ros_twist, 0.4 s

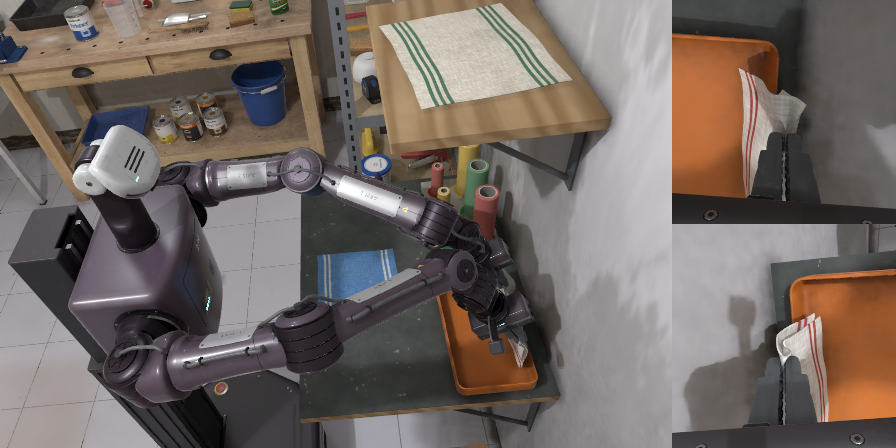R 763 -110 121, 50 0 -87, -87 1 -50, 2. L 764 31 120, 50 -1 -87, 87 -2 50, 3. Base. Camera 472 -677 1114, -5 69 -72, 99 -5 -12

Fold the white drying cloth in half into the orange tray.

right_twist: {linear: {x: -0.006, y: 0.002, z: -0.048}, angular: {x: -0.01, y: -0.02, z: 0.00}}
right_gripper: {position: 0.000}
left_twist: {linear: {x: -0.007, y: 0.003, z: -0.051}, angular: {x: 0.01, y: -0.03, z: 0.01}}
left_gripper: {position: 0.000}
cmd_vel: {linear: {x: 0.000, y: 0.000}, angular: {z: 0.000}}
